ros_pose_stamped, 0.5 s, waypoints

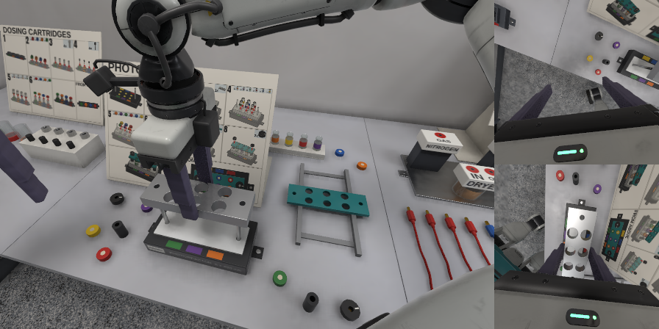R 406 -65 150, 0 0 -100, 78 -63 0, 59. L 495 225 185, 0 0 -100, -15 -99 0, 128. Base. Head -25 43. Camera 146 -35 450, 67 -31 -68, -42 -91 0
right_pose: {position: {x: 0.4057, y: -0.0652, z: 0.1499}, orientation: {x: 0.903, y: 0.430, z: -0.003, w: 0.001}}
right_gripper: {position: 0.0587}
left_pose: {position: {x: 0.4955, y: 0.2251, z: 0.1851}, orientation: {x: 0.997, y: -0.076, z: 0.000, w: 0.002}}
left_gripper: {position: 0.1280}
base: {forward: 0.0000, left: 0.0000, turn_left: 0.000}
head: {pan: -0.435, tilt: 0.743}

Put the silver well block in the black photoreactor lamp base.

right_pose: {position: {x: 0.4117, y: -0.0577, z: 0.1437}, orientation: {x: 0.903, y: 0.430, z: -0.001, w: 0.001}}
right_gripper: {position: 0.0486}
left_pose: {position: {x: 0.4952, y: 0.2249, z: 0.1854}, orientation: {x: 0.997, y: -0.076, z: 0.001, w: 0.003}}
base: {forward: -0.0001, left: 0.0000, turn_left: 0.000}
